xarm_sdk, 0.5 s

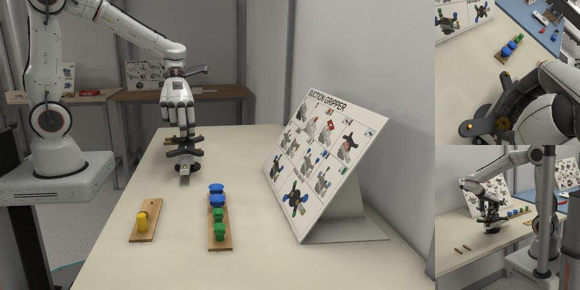R 484 44 958, 1 0 -100, 12 -99 0, 17, tips 21 47 176, 34 86 177, 8 85 176, -14 58 82, -31 59 74. Base. Camera 559 -977 1253, 3 95 -31, 100 -4 -2
arm.set_servo_cartesian([483.7, 43.8, 958.1, -179.8, -0.5, 7.1])
arm.set_gripper_position(104)
arm.move_thumb(20.8, 47.5, 175.7)
arm.move_index(33.6, 85.7, 177.2)
arm.move_middle(8.4, 85.2, 176.4)
arm.move_ring(-13.8, 58.2, 82.1)
arm.move_little(-30.6, 58.5, 74.5)
base.move(0.0, 0.0, 0.0)

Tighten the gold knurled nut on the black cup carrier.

arm.set_servo_cartesian([485.3, 42.7, 957.5, -180.0, 0.0, -59.0])
arm.set_gripper_position(12)
arm.move_thumb(22.9, 61.4, 171.7)
arm.move_index(32.5, 80.3, 175.6)
arm.move_middle(8.3, 80.8, 174.7)
arm.move_ring(-14.8, 59.7, 79.4)
arm.move_little(-30.5, 59.3, 71.9)
base.move(0.1, -0.1, 0.0)
